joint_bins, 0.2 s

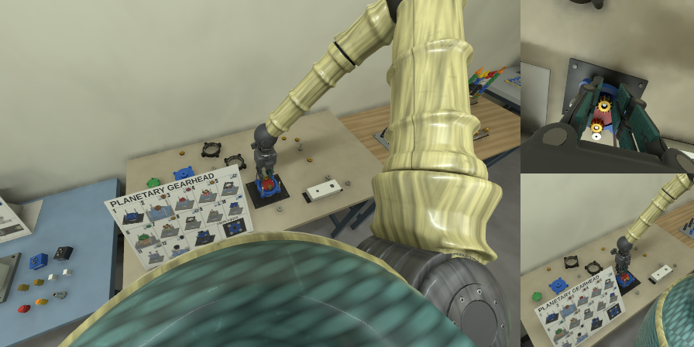R joints 122 33 22 121 -87 -36 71, 594 -235 83, 0 0 -100, -1 -100 0, 26. Torso joints 798. Base. Head -21 53. Camera 119 -28 787, 55 -22 -80, -37 -93 0

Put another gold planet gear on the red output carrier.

127 128 128 128 127 129 127 0 128 128 128 128 128 128
